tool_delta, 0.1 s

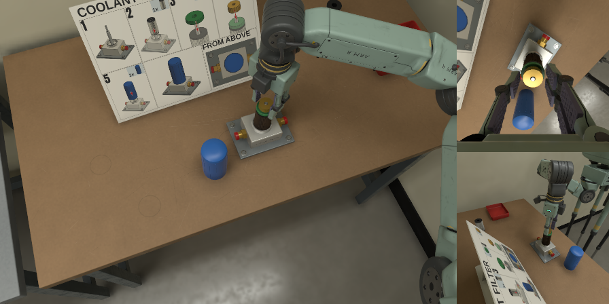R 94 724 431, 0 100 0, 77 0 -64, 42. Base. Camera 883, 1 92 39, 100 -1 0

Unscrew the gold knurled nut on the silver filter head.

R500500500500500558460 B500500500
